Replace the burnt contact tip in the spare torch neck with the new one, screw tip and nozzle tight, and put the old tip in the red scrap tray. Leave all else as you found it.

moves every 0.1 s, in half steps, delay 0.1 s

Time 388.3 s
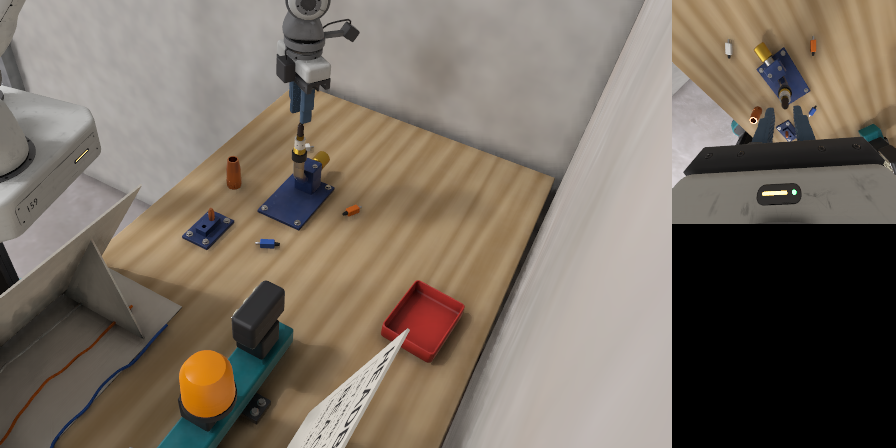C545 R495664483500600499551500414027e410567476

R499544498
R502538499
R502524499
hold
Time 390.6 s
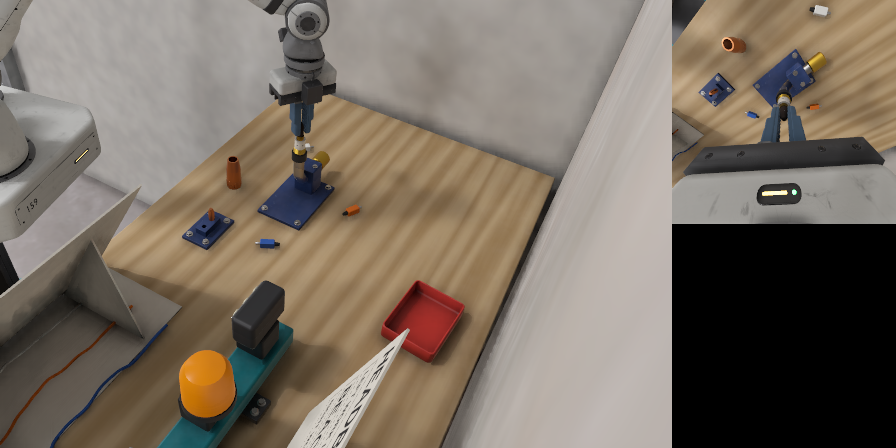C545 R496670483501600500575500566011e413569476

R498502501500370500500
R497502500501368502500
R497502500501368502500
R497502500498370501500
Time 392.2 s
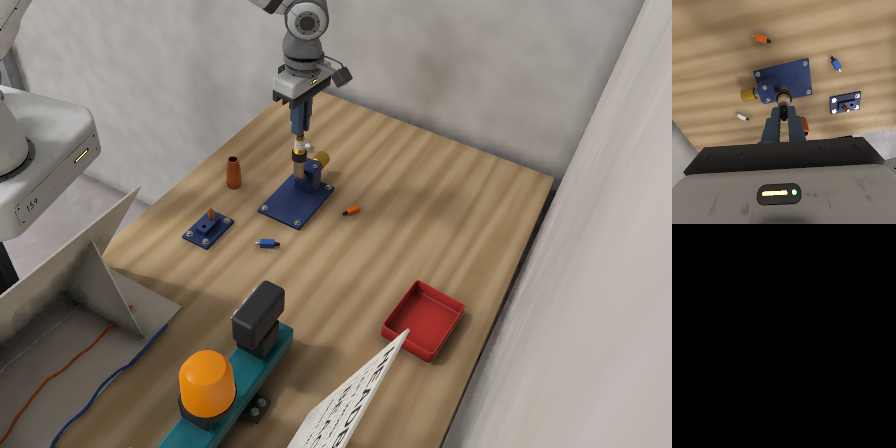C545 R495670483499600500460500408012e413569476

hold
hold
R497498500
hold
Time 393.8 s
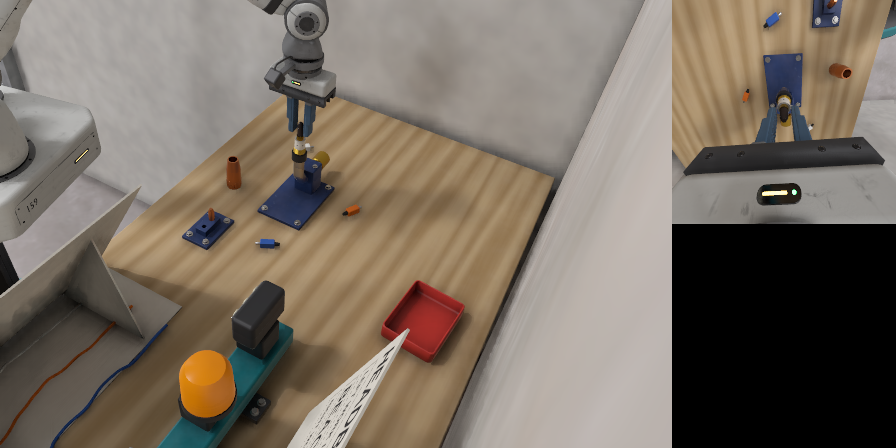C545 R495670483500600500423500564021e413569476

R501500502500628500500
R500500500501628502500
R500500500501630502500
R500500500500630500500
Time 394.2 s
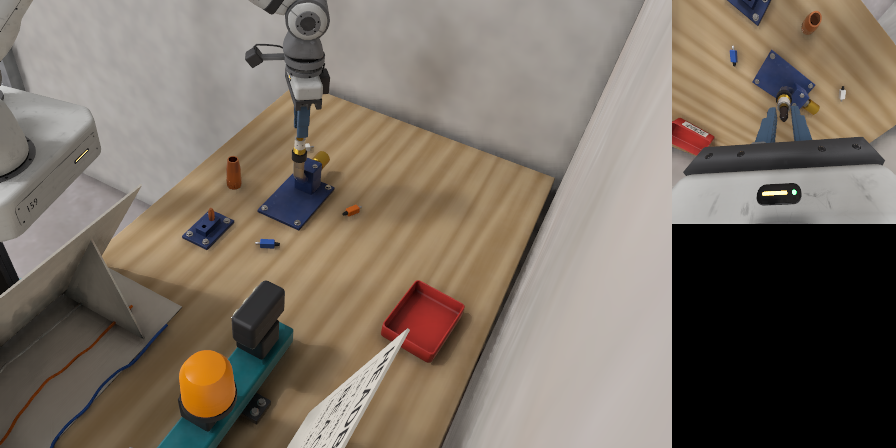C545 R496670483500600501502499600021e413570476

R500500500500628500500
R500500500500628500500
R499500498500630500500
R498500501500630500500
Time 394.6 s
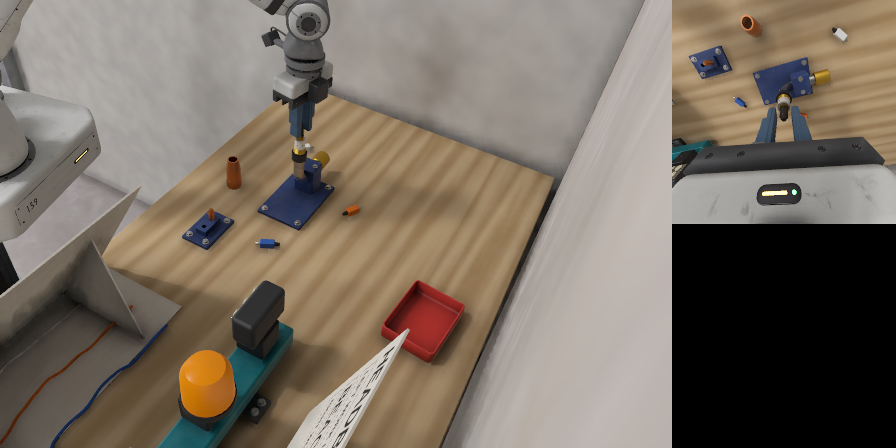C545 R496671483500600500585500552021e413570476

R498500501500630500500
R497498500500628500500
R499500498500628500500
R498498501500628500500
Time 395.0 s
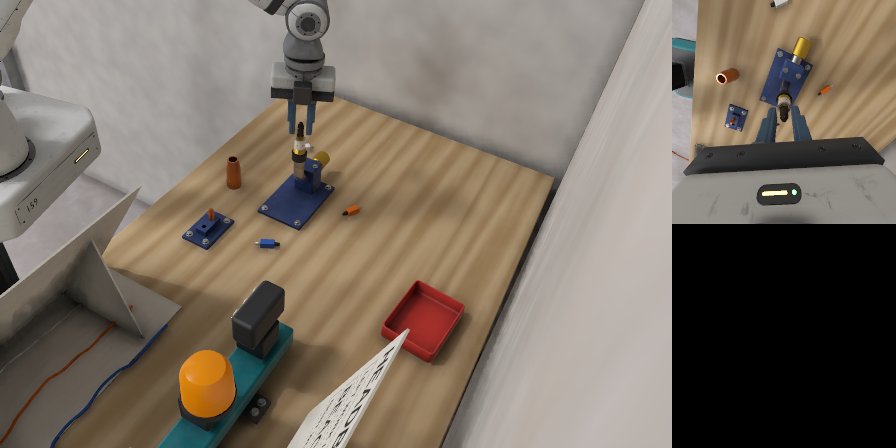C545 R495670483500600500597500477021e413569476

R500500500500630500500
R500500500500622500480
R500500500500580500500
hold
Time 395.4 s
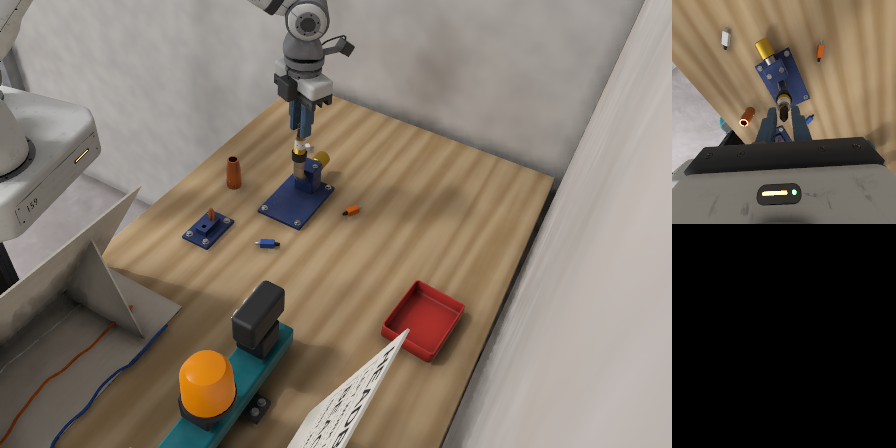C545 R495670482500600500553500415021e413569476

R500498500499506498500
hold
R500500500500500500500
R500500500500490500500
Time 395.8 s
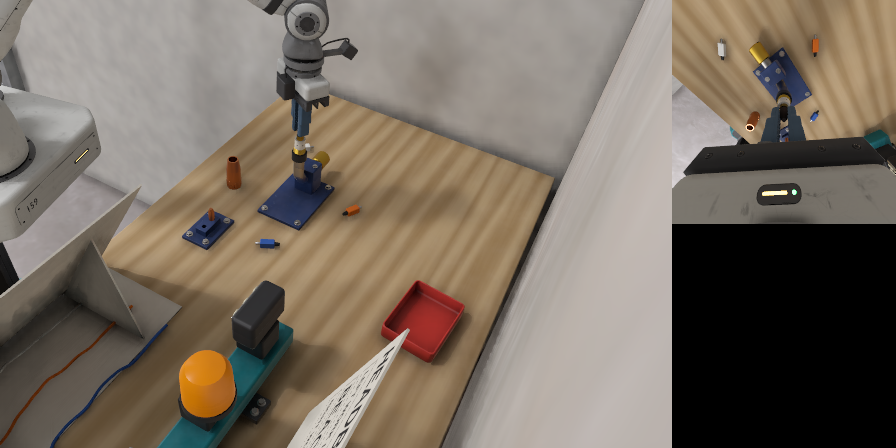C545 R495670482500600500551500414011e413569476

R498500501500450500500
R498500501500404500500
R498500501500378500500
R498498501500372500500
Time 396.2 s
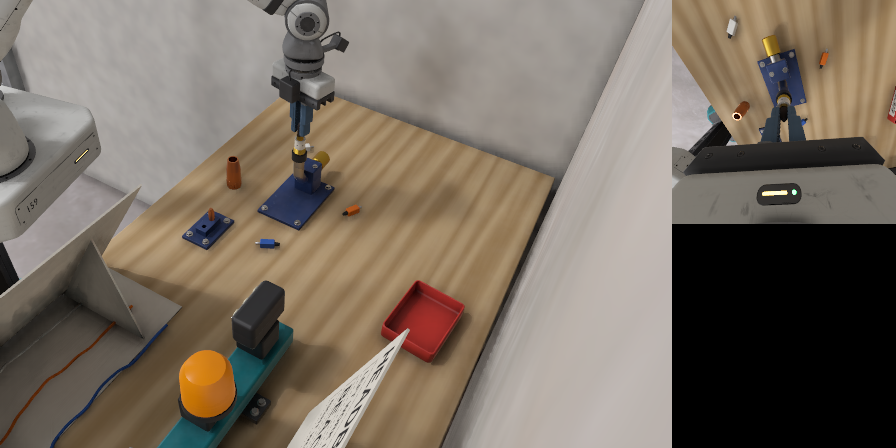C545 R496670483501600500593499463011e413569476

R498498501500372500500
R498498501500370500500
R500500500500370500500
R500500500500370500500
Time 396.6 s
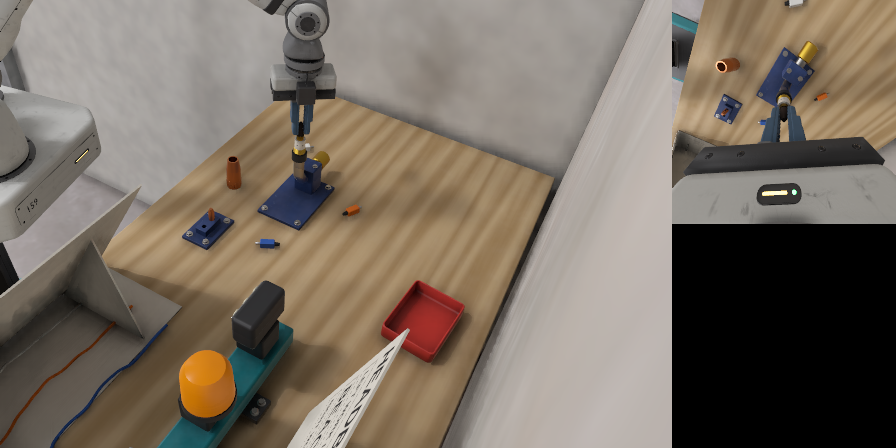C545 R496670483501600500592499539011e413569476

R498500501500372500500
R498500501500372500500
R498500501500370500500
R500500500500370500500
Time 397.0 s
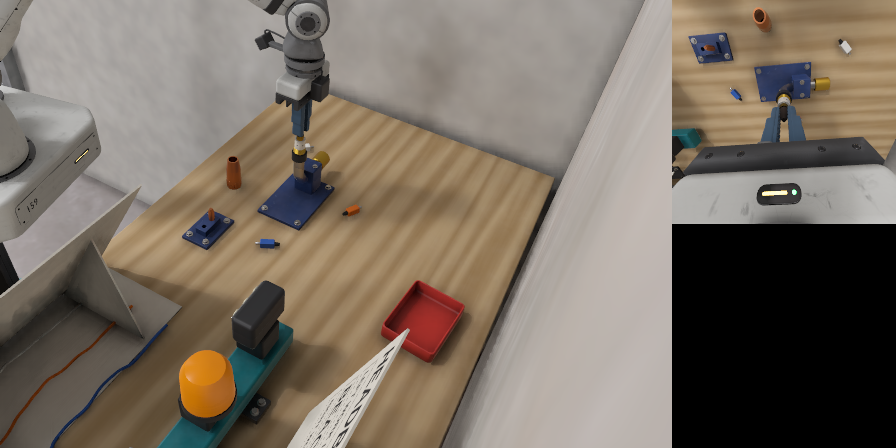C545 R496670483500600500516500599011e413569476

R500500500500372500500
R500498500500372500500
R500498500500370500500
R499498498500370500500
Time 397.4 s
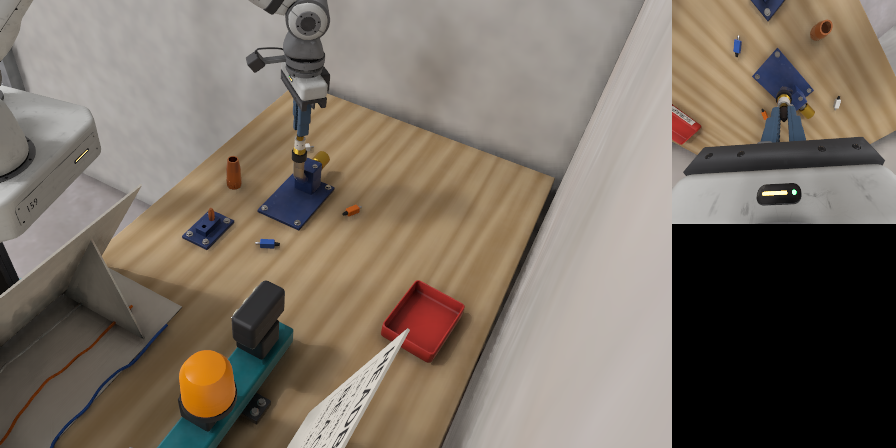C545 R495670483500600501442499582011e413569476

R499500498500370500500
R499500498500372500500
R499500498500372500500
R497500500500372500500
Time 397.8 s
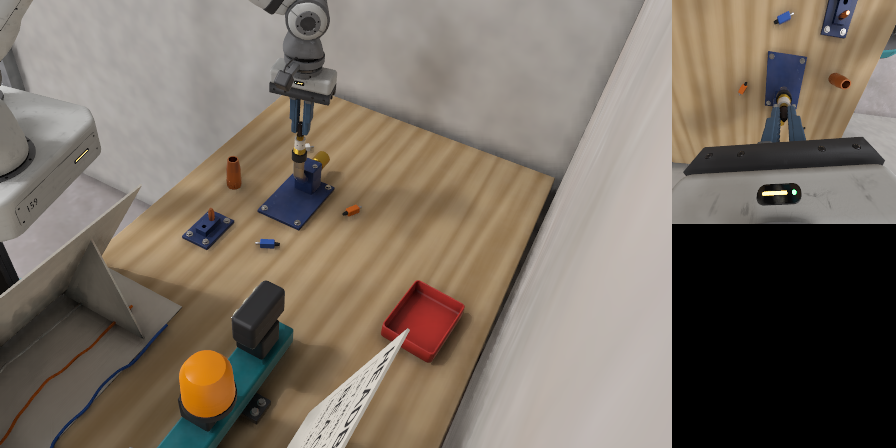C545 R495670483500600500400499507011e413569476

R499500498500370500500
R500500500500370500500
R499500498500370500500
R499502498500380500514
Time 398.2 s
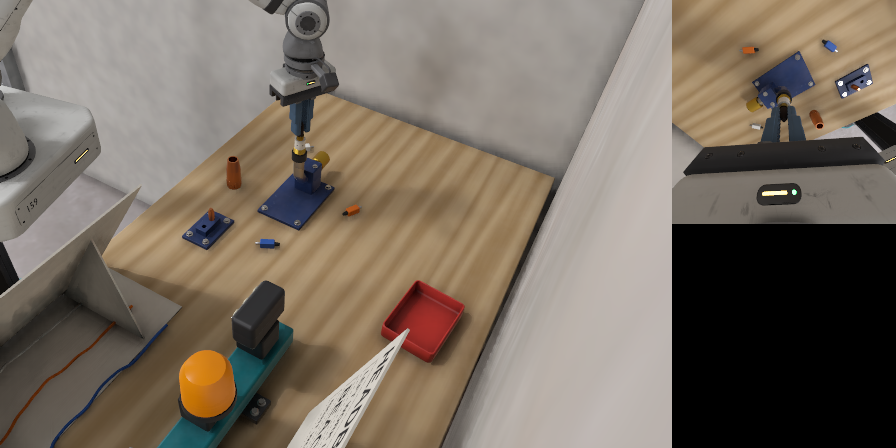C545 R495670483500600500433500426011e413569476

R499502498500420500510
hold
R499502498500494500500
hold
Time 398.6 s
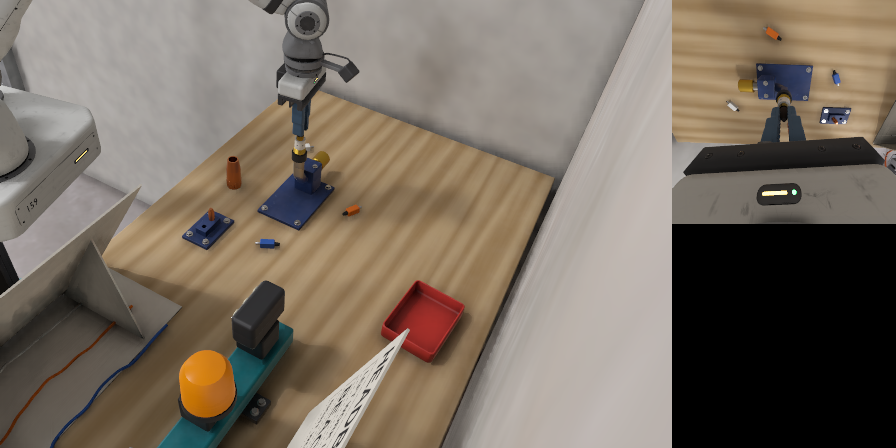C545 R495670483500600500463500407011e413569476

hold
R500500500
hold
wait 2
R500500500500550500500
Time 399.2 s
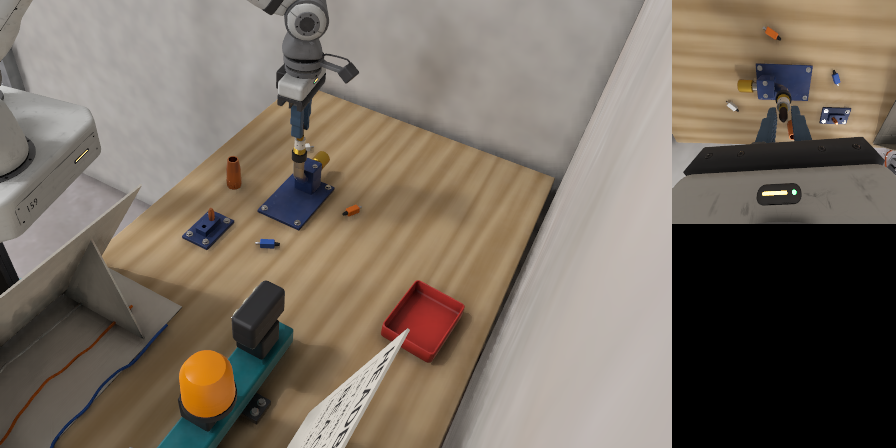C545 R495670482500600500462500407021e413569476

R500498500500600500500
R501498502500626500500
R501498502500628500500
R500500500500630500500
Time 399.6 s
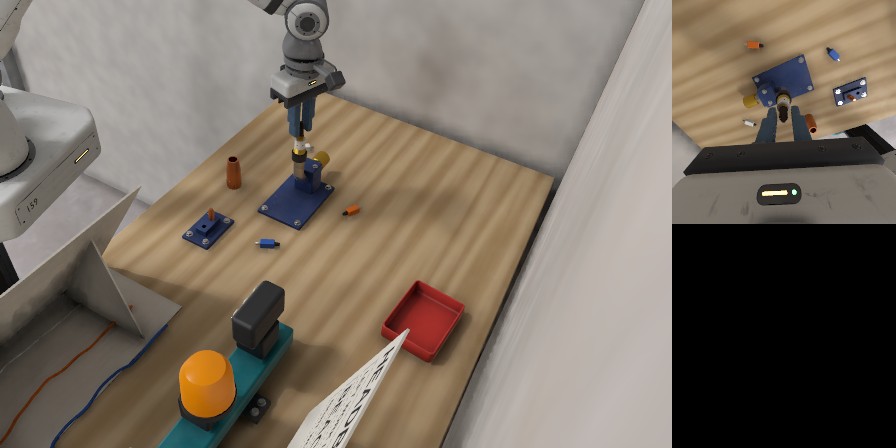C545 R495670483500600500414500449021e413569476

R499500498500630500500
R499500498500628500500
R497498500500628500500
R498500501500630500500
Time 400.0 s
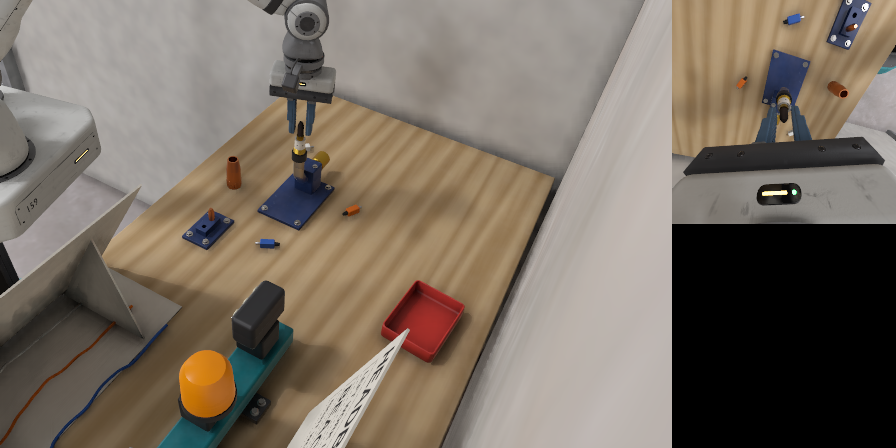C545 R495670483500600500411500545021e413569476

R498500501500630500500
R500500500500628500500
R500500500500628500500
R500498500500630500500
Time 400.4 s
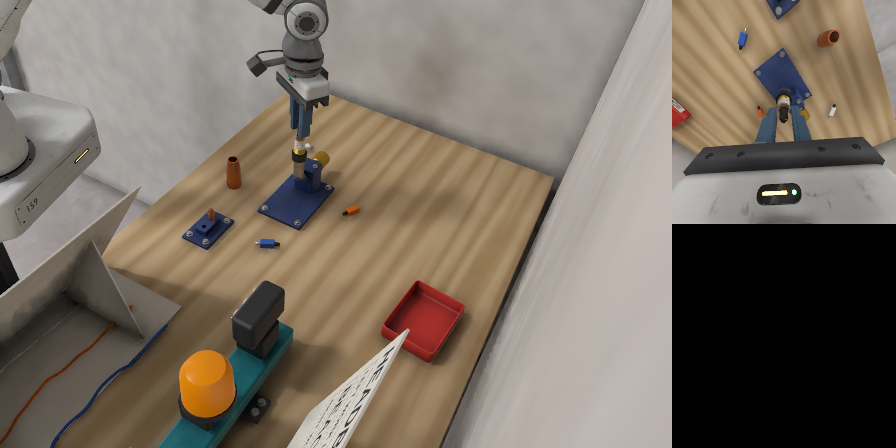C545 R495670483500600500468500595021e413569476

R500498500500630500500
R500498500500630500500
R499500498500628500500
R499500498502628499500
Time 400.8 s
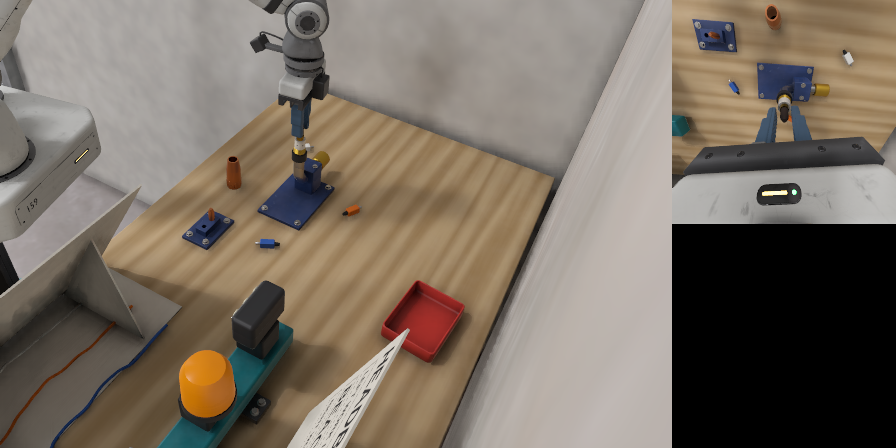C545 R495670483500600500563500577021e413569476

R500500500502628499500
R500498500500630500500
R500498500500630500500
R500500500500630500500
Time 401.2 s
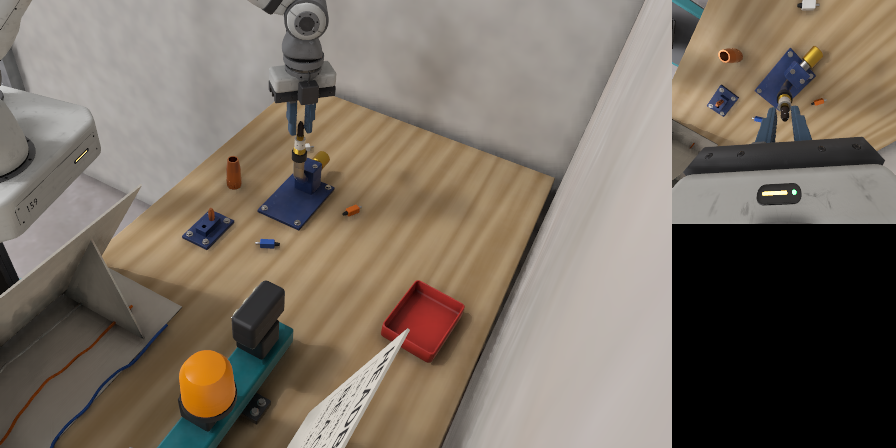C545 R495670482500600500600500499021e413569476

R500500500500628500500
R500498500500628500500
R500498500500620500480
R500498500500580500500
